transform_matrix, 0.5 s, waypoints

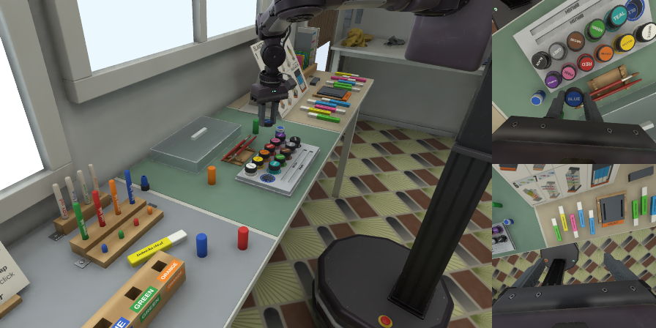R 406 -179 357, 0 0 -100, 11 -99 0, 110. L 436 273 99, 0 1 -100, 33 94 1, 34. Base. Camera -118 1073 529, 53 -67 -52, -77 -64 4
right matrix: 0.994 0.110 0.001 0.406 0.110 -0.994 -0.004 -0.179 0.001 0.004 -1.000 0.357; gripper: 0.110
left matrix: -0.944 0.330 -0.003 0.436 0.330 0.944 0.007 0.273 0.005 0.006 -1.000 0.099; gripper: 0.034
base: 0.000 0.000 0.000

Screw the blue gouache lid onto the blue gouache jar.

right matrix: 0.994 0.110 0.002 0.406 0.110 -0.994 -0.003 -0.180 0.002 0.003 -1.000 0.357
left matrix: -0.997 -0.077 0.000 0.461 -0.077 0.997 0.003 0.168 0.000 0.003 -1.000 0.085; gripper: 0.024
